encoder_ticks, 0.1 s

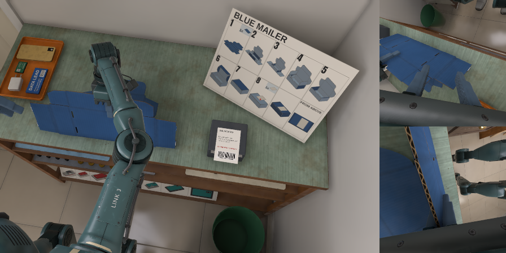R joints 77 5 -75 41 85 -109 -56, 525 -84 121, -41 -2 -91, -91 -5 41, 3. L joints 72 61 -73 106 -73 68 -137, 447 175 186, 3 -57 -82, -5 82 -57, 50. Torso joints 415. Base. Camera 156 -402 984, 40 7 -92, 19 -98 1
2923,2102,1190,2513,3014,806,1410,3,2866,2737,1214,3258,1213,2821,493,50,415,0,0,2048

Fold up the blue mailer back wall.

2915,2196,1176,2731,3018,850,1524,0,2867,2737,1215,3257,1215,2823,493,50,413,0,0,2048
